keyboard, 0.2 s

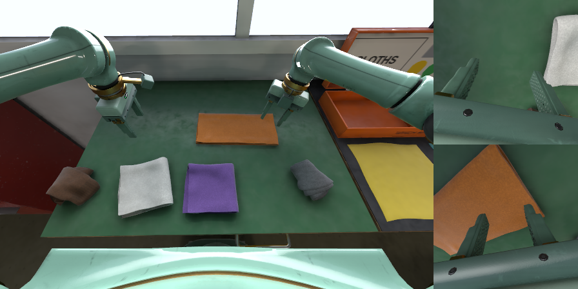R 193 415 374, -21 97 -9, 90 16 -41, 51. L -246 363 311, 0 100 4, 0 4 -100, 73. Base. Head 0 57. Camera 1279, 0 84 54, 100 0 0

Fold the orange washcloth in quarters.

R> d4 f5 w1 i2 q6 l1 L> a17 r5 s2 z9
